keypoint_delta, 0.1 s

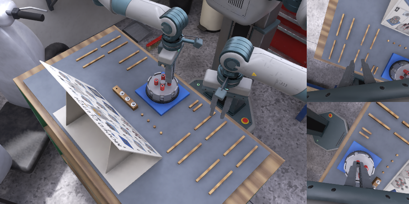R 58 797 700, 0 100 0, -40 0 -92, 10. L 204 749 506, 0 100 0, -95 0 32, 24. Camera 909, 0 81 59, 100 1 0

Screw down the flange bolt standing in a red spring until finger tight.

R500500499504500510496500492 L500500500
